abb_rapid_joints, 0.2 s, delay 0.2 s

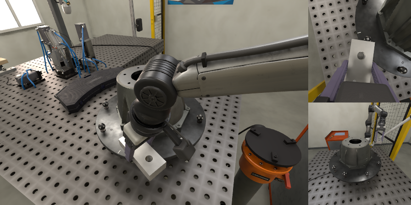R joints -50 -5 19 94 -11 55 30, 292 296 242, 31 14 -94, 43 -90 1, 50. Camera 50 322 568, 77 -23 -60, -31 -95 -4
MoveAbsJ [-50.3,-4.9,18.5,93.8,-10.6,54.9,29.6], vmax, fine, tool0;
g_MoveTo 50.4;

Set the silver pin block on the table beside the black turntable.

MoveAbsJ [-53.0,10.7,17.2,79.8,-8.4,53.8,23.6], vmax, fine, tool0;
g_MoveTo 40.9;
